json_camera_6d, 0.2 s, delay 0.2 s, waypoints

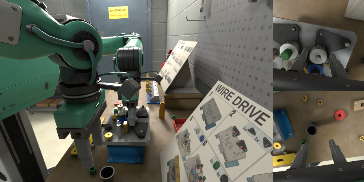R -91 124 294, 4 93 36, -7 36 -93, 48. L -13 97 508, 4 93 36, -7 36 -93, 49. Base. Camera 379, -4 -93 -36
{"right": {"position": [-0.091, 0.124, 0.294], "rotation": [0.997, -0.009, -0.080, -0.071, 0.358, -0.931], "gripper": 0.048}, "left": {"position": [-0.013, 0.097, 0.508], "rotation": [0.997, -0.012, -0.080, -0.070, 0.360, -0.930], "gripper": 0.049}, "base": [0.000, 0.000, 0.000]}

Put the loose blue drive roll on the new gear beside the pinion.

{"right": {"position": [-0.091, 0.123, 0.294], "rotation": [0.997, -0.007, -0.074, -0.067, 0.357, -0.932], "gripper": 0.048}, "left": {"position": [-0.024, 0.059, 0.500], "rotation": [0.997, -0.015, -0.078, -0.067, 0.359, -0.931], "gripper": 0.049}, "base": [0.000, 0.000, 0.000]}
